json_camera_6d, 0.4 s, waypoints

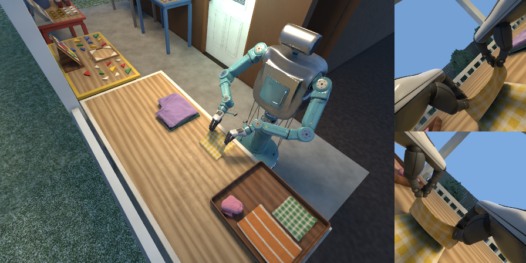R 104 -13 1394, -36 86 37, -50 16 -85, 0, tips 14 38 125, 19 51 126, 4 48 126. L 188 68 1329, -53 68 51, 76 12 64, 0, tips 15 -36 125, 20 -48 125, 4 -46 125. Base. Camera 1970, 4 -64 -77
{"right": {"position": [0.104, -0.013, 1.394], "rotation": [0.790, 0.492, -0.365, -0.495, 0.161, -0.854], "gripper": 0.000, "thumb": [0.014, 0.038, 0.125], "index": [0.019, 0.051, 0.126], "middle": [0.004, 0.048, 0.126]}, "left": {"position": [0.188, 0.068, 1.329], "rotation": [-0.370, -0.726, 0.580, 0.760, 0.123, 0.638], "gripper": 0.000, "thumb": [0.015, -0.036, 0.125], "index": [0.020, -0.048, 0.125], "middle": [0.004, -0.046, 0.125]}, "base": [0.000, 0.000, 0.000]}

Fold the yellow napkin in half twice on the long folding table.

{"right": {"position": [0.131, -0.009, 1.433], "rotation": [0.790, 0.490, -0.368, -0.478, 0.117, -0.871], "gripper": 0.000, "thumb": [0.017, 0.057, 0.118], "index": [0.019, 0.037, 0.120], "middle": [0.005, 0.041, 0.122]}, "left": {"position": [0.215, 0.071, 1.370], "rotation": [-0.370, -0.729, 0.576, 0.736, 0.148, 0.661], "gripper": 0.000, "thumb": [0.016, -0.054, 0.119], "index": [0.020, -0.037, 0.120], "middle": [0.004, -0.041, 0.122]}, "base": [0.000, 0.000, 0.000]}
